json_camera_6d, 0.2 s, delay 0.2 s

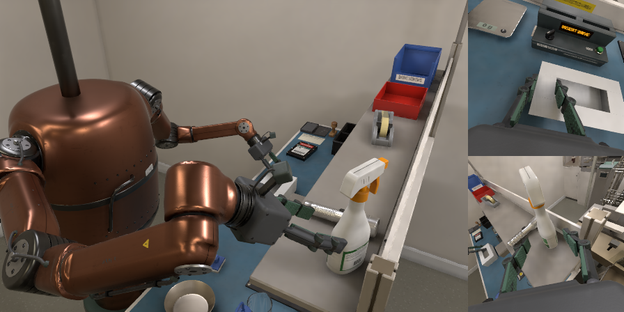R 149 125 667, 77 28 57, 41 47 -78, 82. L 208 86 1628, 62 78 5, -51 45 -73, 41. Camera 1864, -1 -86 -52
{"right": {"position": [0.149, 0.125, 0.667], "rotation": [0.487, -0.839, -0.242, 0.414, 0.465, -0.783], "gripper": 0.082}, "left": {"position": [0.208, 0.086, 1.628], "rotation": [0.596, -0.428, -0.680, -0.509, 0.453, -0.732], "gripper": 0.041}}

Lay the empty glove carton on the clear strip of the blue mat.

{"right": {"position": [0.156, 0.127, 0.670], "rotation": [0.486, -0.839, -0.243, 0.413, 0.466, -0.783], "gripper": 0.082}, "left": {"position": [0.207, 0.088, 1.629], "rotation": [0.602, -0.423, -0.677, -0.509, 0.449, -0.734], "gripper": 0.074}}
